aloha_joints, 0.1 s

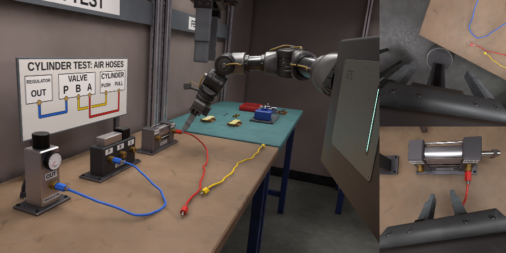R joints 115 80 -121 77 -56 7 -90, 522 -688 107, 47 0 -88, -1 -100 0, 34. L joints 143 6 -96 101 -78 52 -172, 385 30 397, 0 0 -100, 0 -100 0, 110. Torso joints 731. Camera 324 578 403, 14 -96 -23, -99 -16 6
[2.504, 0.112, -1.678, 1.766, -1.358, 0.909, -3.006, 1.00, 1.999, 1.396, -2.117, 1.342, -0.974, 0.114, -1.575, 0.31, 0.731]

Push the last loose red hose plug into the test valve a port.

[2.504, 0.112, -1.677, 1.767, -1.357, 0.908, -3.005, 1.00, 1.999, 1.440, -2.080, 1.543, -0.994, 0.093, -1.613, 0.31, 0.731]
